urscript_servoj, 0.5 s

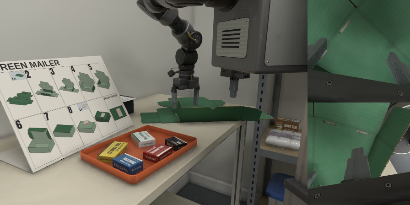R joints 97 13 -111 105 -69 1 69, 478 -101 101, 1 1 -100, -93 -36 -1, 0. L joints 95 0 -127 73 -55 15 6, 574 71 46, -1 0 -100, 34 -94 0, 110. Torso joints 802. Base. Camera -412 444 308, 95 -22 -23, -23 -97 -1
servoj([1.6854, 0.2353, -1.9439, 1.8327, -1.2017, 0.0125, 1.2126]) # right
rq_move(255) # right
servoj([1.6561, 0.0046, -2.2217, 1.2827, -0.9584, 0.2646, 0.1108]) # left
rq_move(1) # left
set_torso([0.802])
set_base([0.000, 0.000, 0.0000])

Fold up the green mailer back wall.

servoj([1.6165, 0.2505, -1.9532, 2.1515, -1.2292, -0.1614, 1.9971]) # right
rq_move(254) # right
servoj([1.6107, -0.0431, -2.2319, 1.1911, -0.9532, 0.2713, -0.4080]) # left
set_torso([0.799])
set_base([0.000, 0.000, 0.0003])
